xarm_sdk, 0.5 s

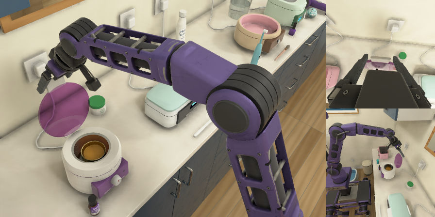R 674 40 1151, 59 0 -81, 1 -100 1, 76. Camera 61 373 1719, 42 -56 -71, -76 -64 6
arm.set_servo_cartesian([674.2, 39.7, 1151.2, 179.6, -35.9, 0.7])
arm.set_gripper_position(805)

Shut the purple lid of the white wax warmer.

arm.set_servo_cartesian([676.2, 39.7, 1151.1, 179.6, -36.0, 0.7])
arm.set_gripper_position(603)
